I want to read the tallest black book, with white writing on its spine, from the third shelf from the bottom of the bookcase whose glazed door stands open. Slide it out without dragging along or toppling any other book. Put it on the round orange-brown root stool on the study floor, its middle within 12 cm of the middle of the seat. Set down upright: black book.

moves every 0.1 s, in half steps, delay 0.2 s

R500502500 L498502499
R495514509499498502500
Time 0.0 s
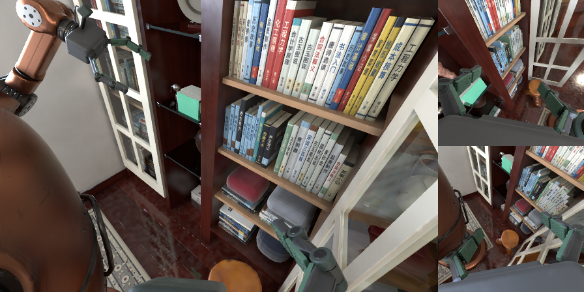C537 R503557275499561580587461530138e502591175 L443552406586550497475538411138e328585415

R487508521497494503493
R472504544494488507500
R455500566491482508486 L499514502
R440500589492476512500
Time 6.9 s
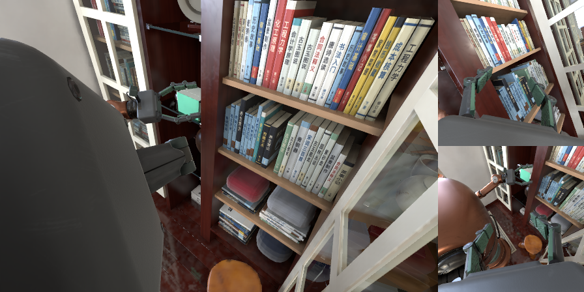C537 R476537285480563575592484537100e520560183 L485575407597476509522561424091e349638382

L530534505462494472492
L525526507457498475500
L522522509453500476493
L524518511452500478500
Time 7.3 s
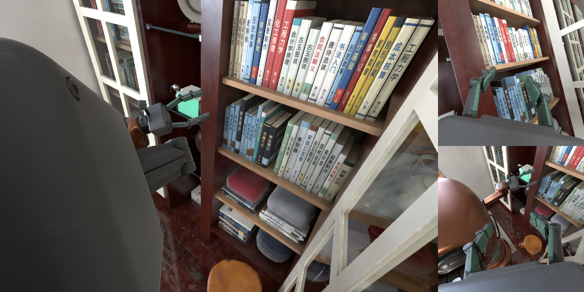C537 R476537285480563575592484537100e520560183 L490579407592464518533542415079e361648364

L526518512449500481490
L530516511451500483500
L537512509452500486486
R498514501 L541512508457500491500e490466597
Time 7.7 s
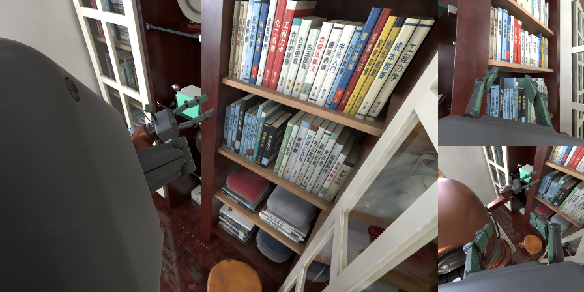C537 R476537285480563575592484537100e520560183 L495580409587460528536514408066e370651355

L543514511461498497488e480448632
L540518512468492503500e486436640
L538522511474486511500e504440612
L534520506479480515500e528448581
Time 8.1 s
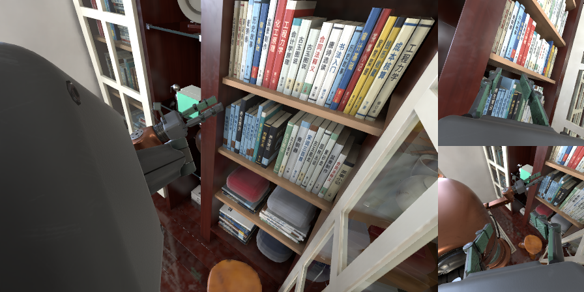C537 R476537285480563576592484537100e520560183 L501579410586464537536491407050e369645371

L531518501482476520500e547460553
L528518498482472524500
L526516497484470526500
L523516494485468529500
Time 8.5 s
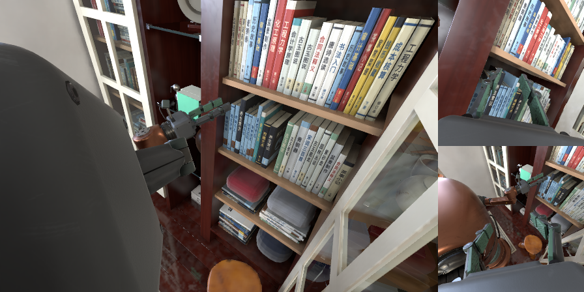C537 R476537285480563576592484537100e520560183 L507580411583476550548485414050e374638381

L519514491487468531500
L514514487487468536500
L509512484487468536500
L505512483489470536500
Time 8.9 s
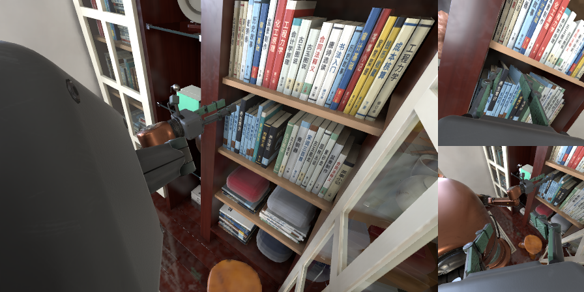C537 R476537285480563575592484537100e520560183 L510580410576493565564488424050e388634381

L501512484490472533500
L500512487492478527500
L499512489494484519500
hold
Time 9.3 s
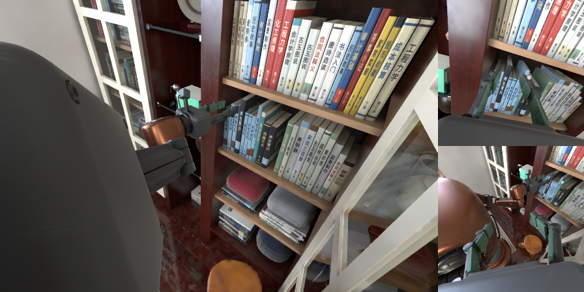C537 R476537285480563575592484537100e520560183 L511580407564510576576498435050e402629377

L497514497
hold
L498514501
hold
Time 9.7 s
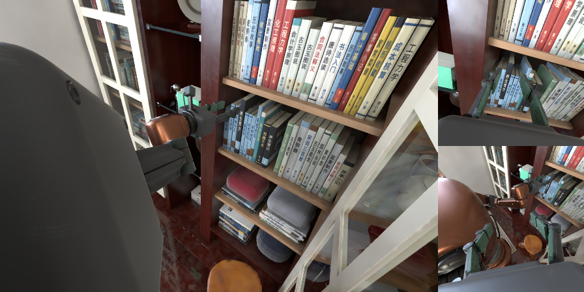C537 R476537285480563576592484537100e520560183 L511580406561514578579500438050e406628376

hold
hold
hold
L498516501
L498520501
L497524503
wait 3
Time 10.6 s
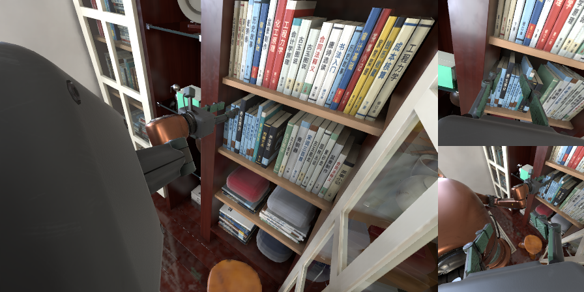C537 R476537285480563576592484537100e520560183 L511581406561514578579500438050e405628376

hold
L509516513
L519518528
L537520553
L552522572498500499503
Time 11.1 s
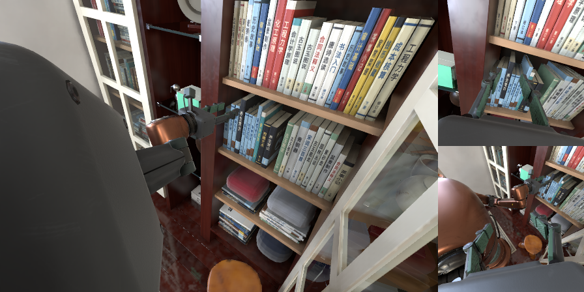C537 R476537285480563576592484537100e520560183 L512582408561514578579500439050e405628377

L564522588
L572520596498500499493
L573518599
L573516599500502500489
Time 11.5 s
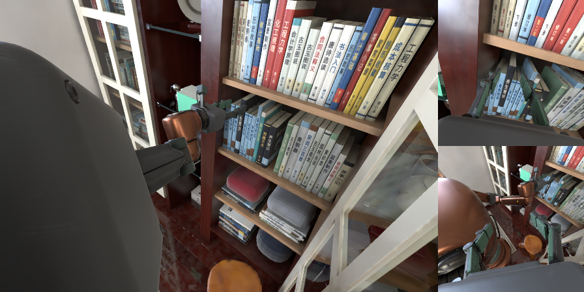C537 R476537285480563576592484537100e520560183 L521583420560514578579500439051e408622381

L568514593
L562512587
L550512571
L537512551
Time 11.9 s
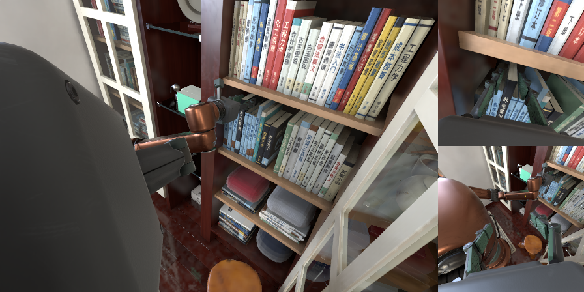C537 R476537285481563576592484537100e520560183 L533583435561514578579500439040e414614385

L521512529
L509512513500500500503
L503514505500500500503
L499514502500500500460
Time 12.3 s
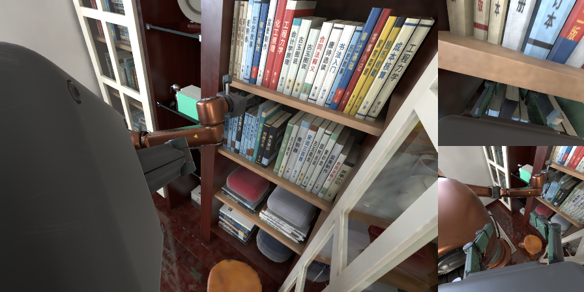C537 R476537285480563575592484537100e520560183 L538583442561514578579500439040e417609386

hold
hold
hold
hold
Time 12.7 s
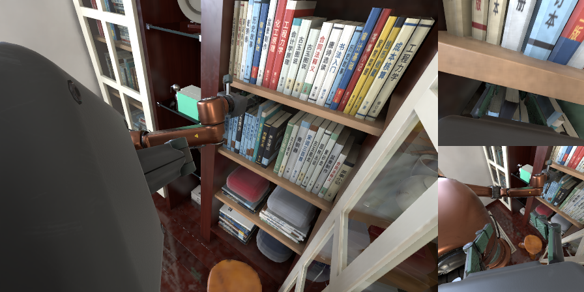C537 R476537285480563575592484537100e520560183 L538583442561514578579500439031e417609386

hold
hold
hold
hold
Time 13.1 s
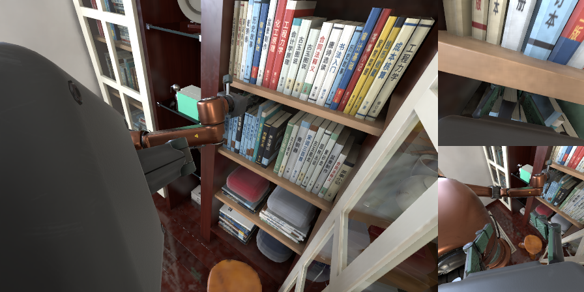C537 R476537285480563576592484537100e520560183 L538583442561514578579500438022e417609386

hold
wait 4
L496508499e502504494
L494502498
L495498496
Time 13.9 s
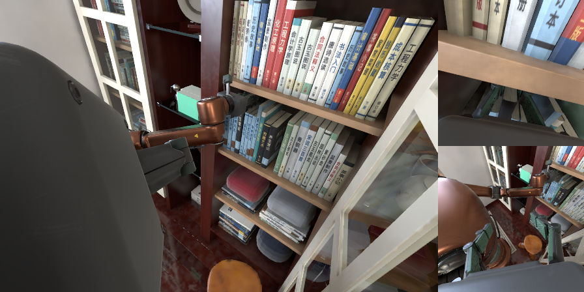C537 R476537285480563576592484537100e520560183 L538583442561514578579500438021e417609386

L493494494
L492492491
L489494486
L483502480
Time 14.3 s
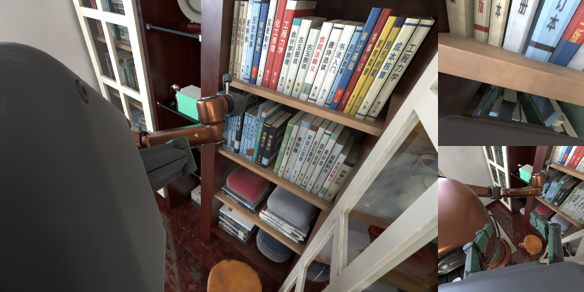C537 R476537285480563575592484537100e520560183 L538582441561516578579500439021e417609386

L478504475
L474506467
L471506464
L469508464
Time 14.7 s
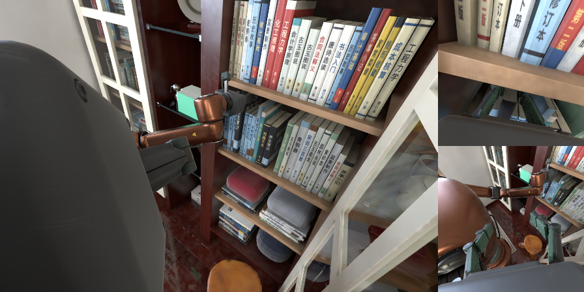C537 R476537285480563575592484537100e520560183 L535581438561515578579500439021e416611385

L468510461
L463508456
L457510448
L446510434
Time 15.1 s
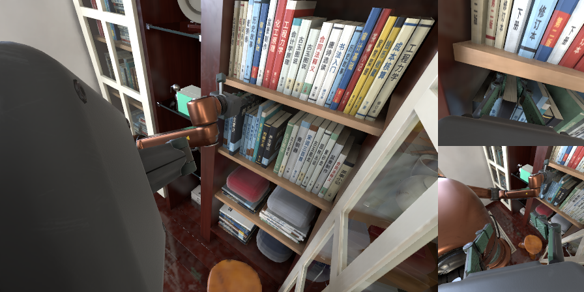C537 R476537285480563575592484537100e520560183 L531581432561515578579500438021e413615384

L436510421
L427510408
L423508402
L423508402e474548461
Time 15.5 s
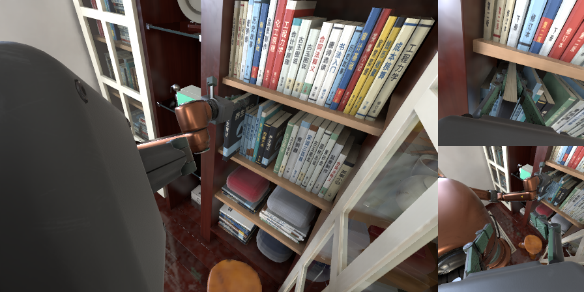C537 R476537285480563575592484537100e520560183 L522581422561516578579500438021e409621381

L426510405
L434510414
L443510425
L454510443
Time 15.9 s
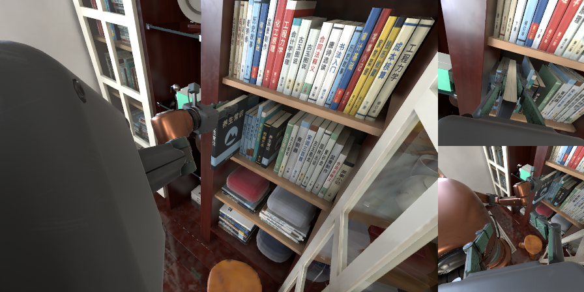C537 R476537285480563575592484537100e520560183 L510581407561516578579501438021e405628375

L468510459
L480510475
hold
hold
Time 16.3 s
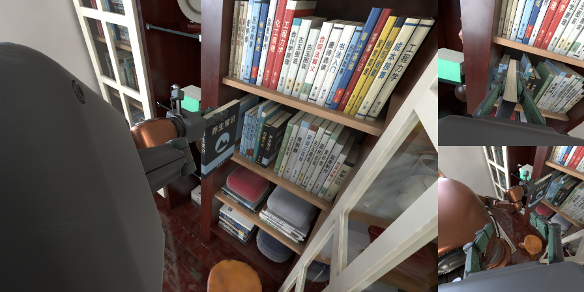C537 R476537285480563575592484537100e520560183 L503580398561515578579500439021e404631372

hold
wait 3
L501510498502500499500
hold
hold
